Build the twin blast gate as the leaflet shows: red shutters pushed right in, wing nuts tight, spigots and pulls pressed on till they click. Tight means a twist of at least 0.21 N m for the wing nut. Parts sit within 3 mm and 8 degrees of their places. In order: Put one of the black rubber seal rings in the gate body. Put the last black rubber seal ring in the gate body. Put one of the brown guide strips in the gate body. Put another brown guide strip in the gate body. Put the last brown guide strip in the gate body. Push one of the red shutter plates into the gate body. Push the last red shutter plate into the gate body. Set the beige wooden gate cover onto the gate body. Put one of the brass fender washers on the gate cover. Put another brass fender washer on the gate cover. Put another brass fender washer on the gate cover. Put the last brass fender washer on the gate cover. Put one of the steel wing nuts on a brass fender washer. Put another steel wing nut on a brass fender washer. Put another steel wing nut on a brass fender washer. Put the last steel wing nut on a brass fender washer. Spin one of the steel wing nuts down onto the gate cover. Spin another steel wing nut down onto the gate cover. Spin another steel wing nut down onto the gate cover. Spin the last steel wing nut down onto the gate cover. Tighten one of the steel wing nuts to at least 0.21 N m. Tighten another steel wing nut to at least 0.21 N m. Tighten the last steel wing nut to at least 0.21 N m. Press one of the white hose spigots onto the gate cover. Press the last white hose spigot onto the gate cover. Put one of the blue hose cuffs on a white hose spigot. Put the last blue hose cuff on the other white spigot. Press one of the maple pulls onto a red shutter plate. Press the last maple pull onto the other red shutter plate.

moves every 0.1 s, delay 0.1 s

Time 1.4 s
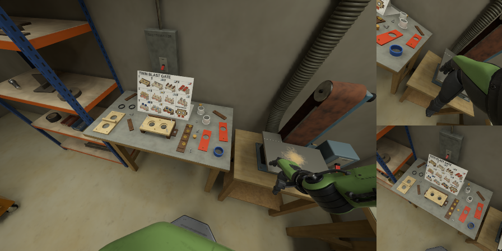C548 R586632297500600500532500595096t515488623i521606624m504606625r487607622e608519261 E519549

hold
B500500502
B500500507
B500500514
B500500522
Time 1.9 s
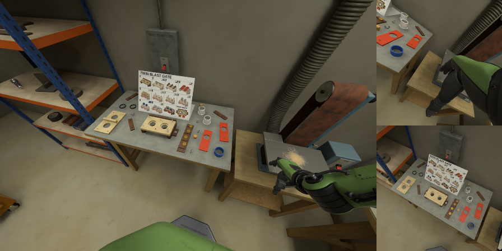C548 R586633297500600500532500595096t515488623i521606624m504606625r487607622e608519260 E519549

R499500501 B500500529
B500500536
B500500543
B500500549
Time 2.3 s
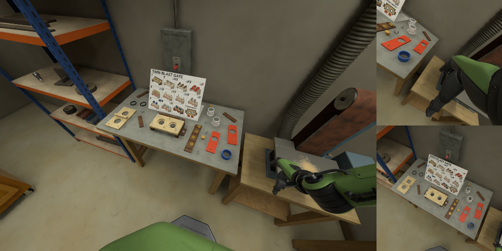C548 R586632297500600500532500595096t515488623i521606624m504606625r487607622e608519259 E519549

B500500554
R499500501 B500500559
B500500565
B500500570
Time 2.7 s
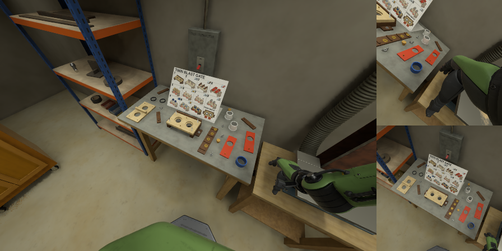C548 R586633297500600500532500595096t515488623i521606624m504606625r487607622e608519259 E519549

B500500574
B500500576
B500500579
B500500582
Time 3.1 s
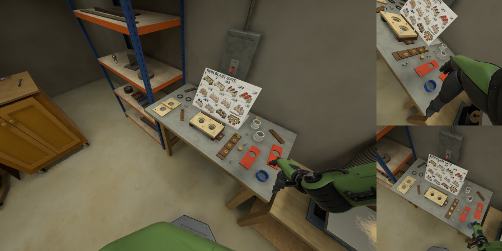C548 R586633297500600500532500595096t515488623i521606624m504606625r487607622e607519261 E519549

B500500584
R499499500 B500500586
B500500587
B500500586
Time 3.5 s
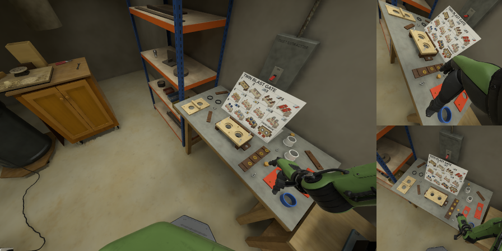C548 R586632297500600500532500595096t515488623i521606624m504606625r487607622e609519258 E519549

B500500586
B500500584
B500500582
B500500579
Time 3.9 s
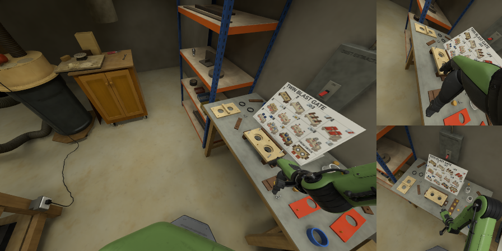C548 R586632297500600500532500595096t515488623i521606624m504606625r487607622e608519258 E519549

B500500576
B500500573
B500500568
B500500564
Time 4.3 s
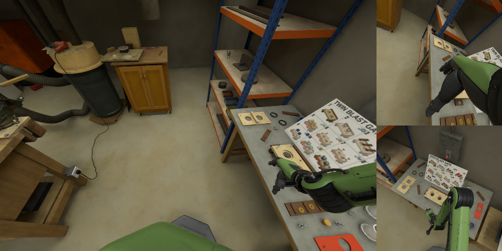C548 R586632297500600500532500595096t515488623i521606624m504606625r487607622e608519259 E519549

B500500558
B500500553
B500500546
R501500499 B500500540
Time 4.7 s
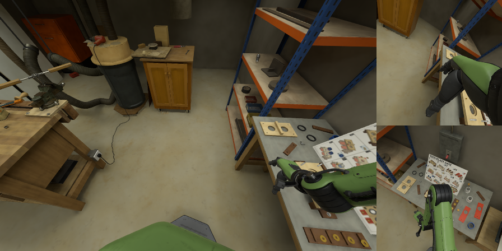C548 R586632297500600500532500595096t515488623i521606624m504606625r487607622e608519260 E519549

B500500534
B500500527
B500500520
B500500513
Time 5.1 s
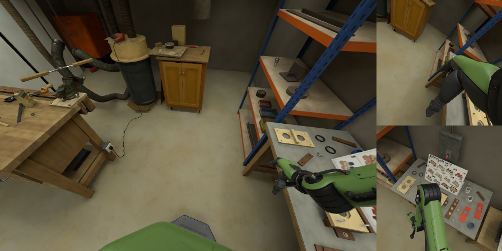C548 R586633297500600500532500595096t515488623i521606624m504606625r487607622e608519260 E519549

hold
B503500499
B510500495
B518500492
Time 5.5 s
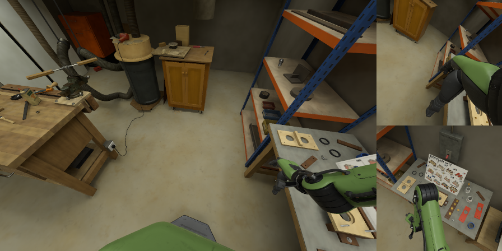C548 R586632297500600500532500595096t515488623i521606624m504606625r487607622e608519261 E519549

R501501502 B525500489
B533500486
B540499484
B546499481
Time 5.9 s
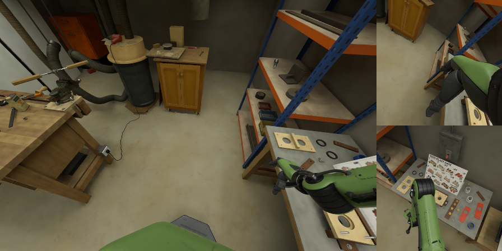C548 R586632297500600500532500595096t515488623i521606624m504606625r487607622e607519259 E519549

B552499480
B557499478
B562499475
R501501501 B566498473
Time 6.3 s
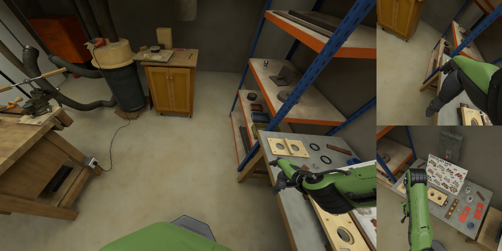C548 R586632297500600500532500595096t515488623i521606624m504606625r487607622e607519259 E519549

B568498472
B571498473
B572498473
B573498471
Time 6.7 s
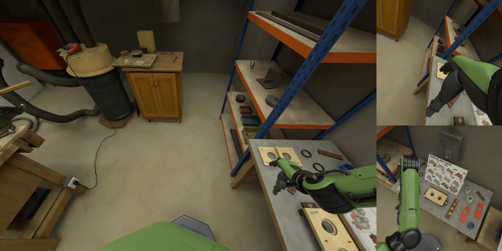C548 R586632297500600500532500595096t515488623i521606624m504606625r487607622e608519260 E519549

B573498471
B572498472
B570498472
B566498474
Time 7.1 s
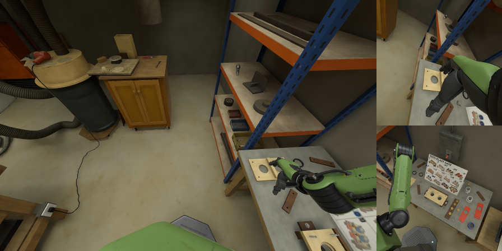C548 R586633297500600500532500595096t515488623i521606624m504606625r487607622e607519258 E519549

B563498476
B560499477
B554499480
B548499481
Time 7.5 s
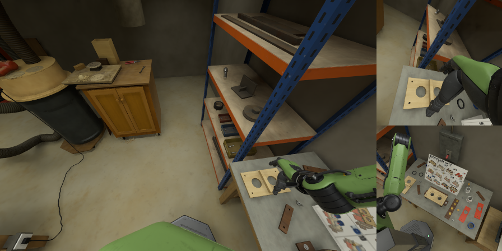C548 R586633297500600500532500595096t515488623i521606624m504606625r487607622e607519258 E519549

B542499483
B536499486
B529499489
B521500492
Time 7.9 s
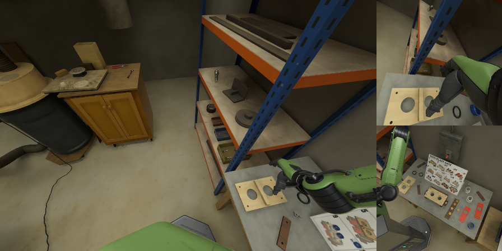C548 R586633297500600500532500595096t515488623i521606624m504606625r487607622e607519259 E519549

R499499499 B513500496
hold
hold
hold
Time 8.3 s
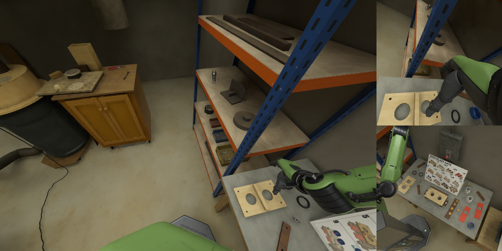C548 R586633297500600500532500595096t515488623i521606624m504606625r487607622e608519260 E519549

hold
hold
hold
hold
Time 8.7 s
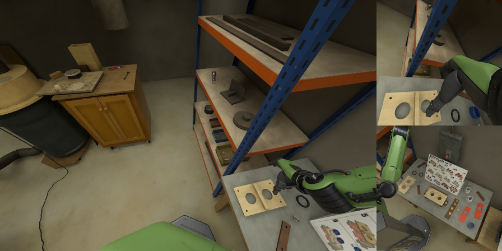C548 R586633297500600500532500595096t515488623i521606624m504606625r487607622e608519260 E519549

hold
hold
Ri501500500r500494501
Ri502500500m501500500r500467498
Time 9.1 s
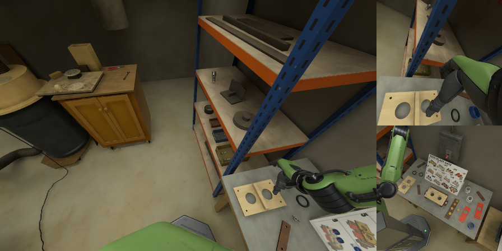C548 R586632297500600500532500595096t515488623i521606624m504606625r487607622e608519261 E519549

Rm502500500r502438474
Ri502500500r502444453
Rr504469450
Rr502492472
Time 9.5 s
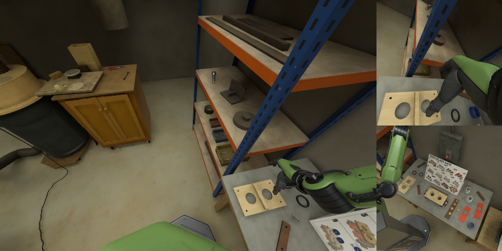C548 R586632297500600500532500595096t515488623i523605624m506606625r489547598e608519260 E519549

hold
Rr500500495
E494500
E475501
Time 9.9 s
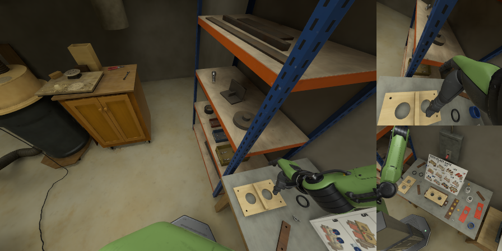C548 R586633297500600500532500595096t515488623i524605624m506606625r490540568e608519260 E519549

E446502
E412504
E383505
E362506
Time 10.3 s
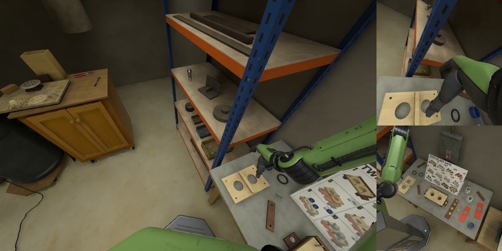C549 R567632316500600500508500600096t515488623i524605624m506606625r490540566e598519286 E505549

E353506
E355506
E370506
E395505
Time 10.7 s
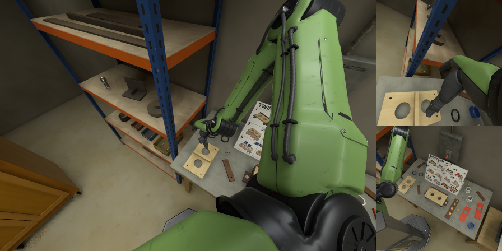C550 R505632340500600500449500586096t515488623i524605624m506606625r490540566e548518334 E469551

E429503
hold
hold
hold
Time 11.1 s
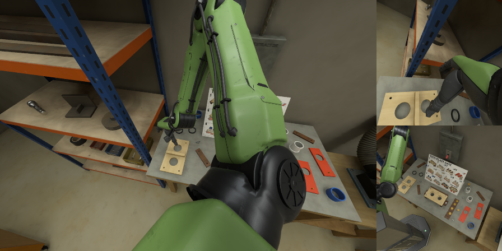C551 R472632337500600500425500567096t515488623i524605624m506606625r490540566e514518344 E452552

hold
hold
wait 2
R499502506t500508501i500489501m500492500
R499504512t500512501i500485501m500488500
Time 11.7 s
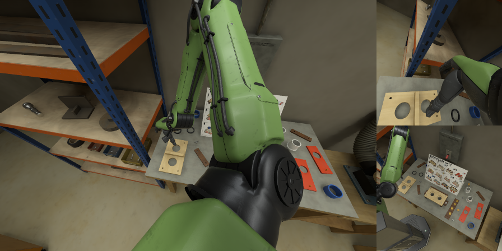C551 R471632337500600500425500566096t515488623i524605624m506606625r490540566e513518344 E451552

R500506521t500512501i500487500m500488500
R502507527t500505500i500496500m500490500
R504508532t500506500i500498500m500495500
R505508535500501500500t500503500i500498500m501500500
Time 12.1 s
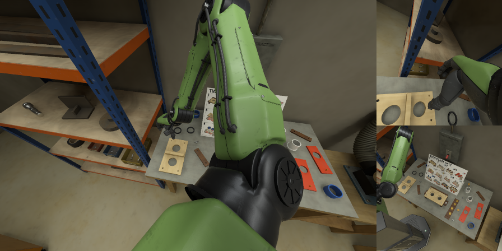C551 R471634347500600500425500566076t515500624i524591625m506591625r490540566e519520345 E451552

R506507535t500511501i500493500m500498500r500500498
R507507535t500503500i500499500m500498500r500500499
R510506534t500509500i500497500m500494499r500500498
R512505534t500497500i500503500m500499500r500500501
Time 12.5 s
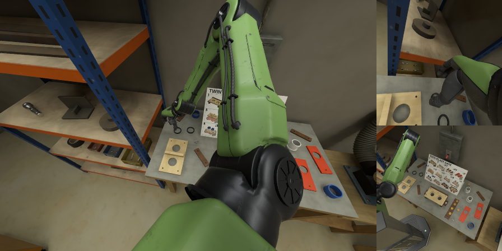C551 R474637360500600500425500566065t515508625i524586625m506590625r490540565e528525347 E451552

R513504531501501500500
R513504526t500495500
R511503519
R509502513
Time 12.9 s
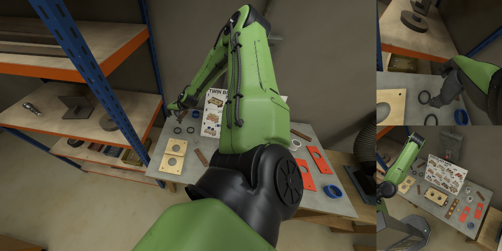C551 R480640375500600500426500567068t515505625i524589625m506589625r490540566e535529347 E451552

hold
R501500502
hold
hold
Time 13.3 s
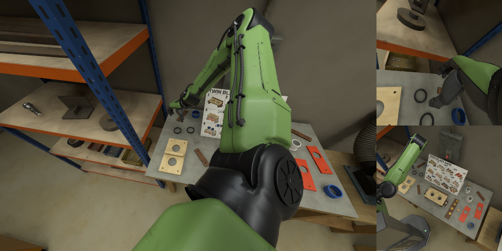C551 R482640377500600500426500567069t515505625i524589625m506589625r490540566e538530347 E451552

R500500499
hold
R500502500
R500508500e500508500
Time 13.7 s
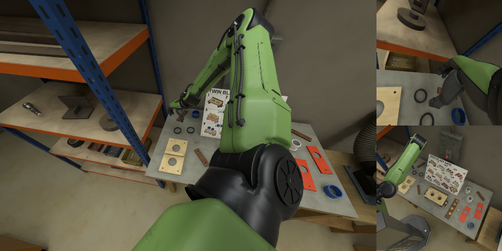C551 R482640377500600500426500567069t515505625i524589625m506589625r490540566e538530347 E451552

R499516500e499516500
R499524500e497521501
R499528500e493523501
R500527500e495523501
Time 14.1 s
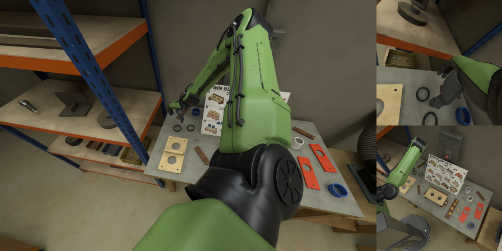C551 R482640377501600500426500567069t515505625i524589625m506589625r490540566e537529348 E451552

R500526500e497523501
R499524500e499522500
R499520500e503522499
R499513500e507517499
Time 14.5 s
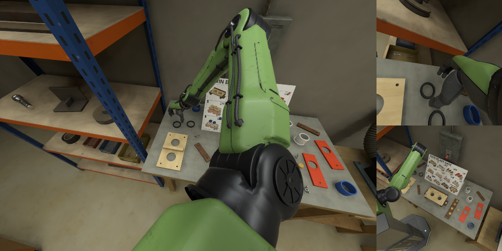C551 R482641377501600500426501567069t515505625i524589625m506589625r490540566e536529348 E451552

R500505500500500501500
hold
hold
hold
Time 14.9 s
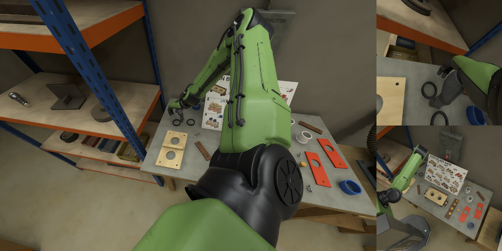C551 R482640377500600500426500567069t515505625i524589625m506589625r490540566e538530347 E451552

hold
R499499499
R498499497
R498499498
hold
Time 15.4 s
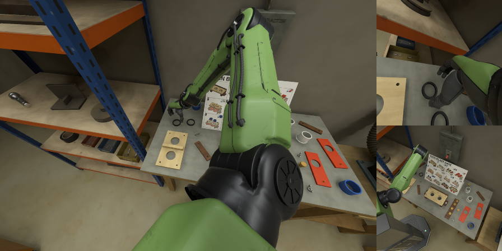C551 R481640377500600500426500567069t515505625i524589625m506589625r490540566e537530347 E451552

hold
hold
R500502499
R500509499e500509500
R499517500e501518500
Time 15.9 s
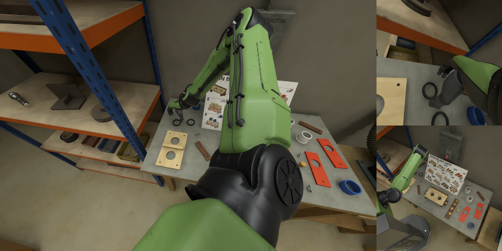C551 R481640376500600500426500567069t515505625i524589625m506589625r490540566e537530347 E451552

R499522500e501523500
R499520501e500520500
R500514500e500514500
Re501506500
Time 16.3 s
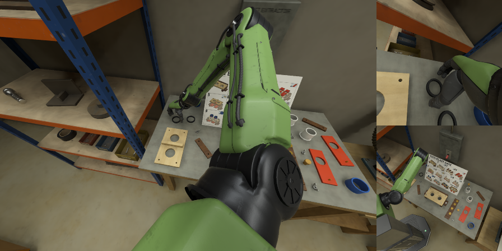C551 R481640376500600500426500567069t515505625i524589625m506589625r490540566e537530347 E451552

hold
hold
hold
hold
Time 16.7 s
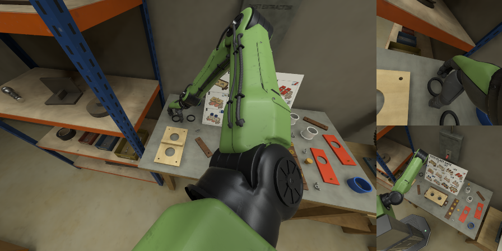C551 R481640376500600500426500567069t515505625i524589625m506589625r490540566e537530347 E451552

hold
R499501500
R500502500
hold
hold
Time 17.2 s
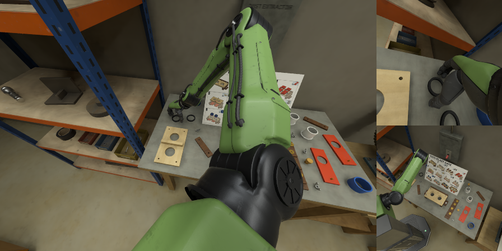C551 R481640377500600500426500567069t515505625i524589625m506589625r490540566e537530348 E451552

hold
Rt500503500i500496500m500496500
Rt500504500i500495500m500495500
Ri500495500m500495500
Rt500504500i500495500m500495500
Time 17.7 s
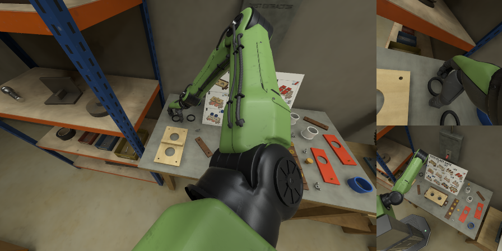C551 R481640377500600500426500567064t515507625i524586625m506586625r490540566e537530348 E451552

Ri500495500m500495500
Rt500503500i500495500m500495500
Rt500504500i500495500m500495500
Rt500504500i500495500m500495500
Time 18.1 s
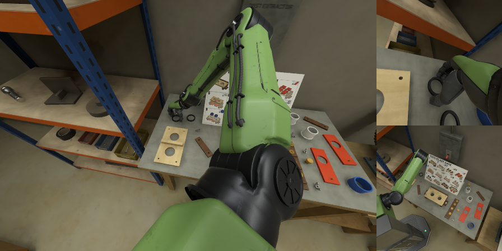C551 R481640377500600500426500567054t515511625i524580625m506580625r490540566e537530347 E451552

Rt500504500i500495500m500495500
Rt500504500i500495500m500495500
Rt500502500i500499500m500499500
Rt500507499i499498499m500498499r500500498
Rt501510499i499497499m500497499r500500497
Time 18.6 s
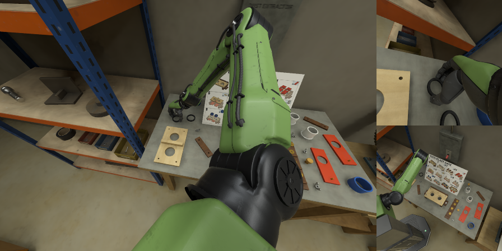C551 R481640377500600500426500567047t515513625i524575626m506575626r490540566e537530348 E451552

hold
Rt500509499i500495500m500495499r500500497
Ri500494500r500500497
R499496500e501496500
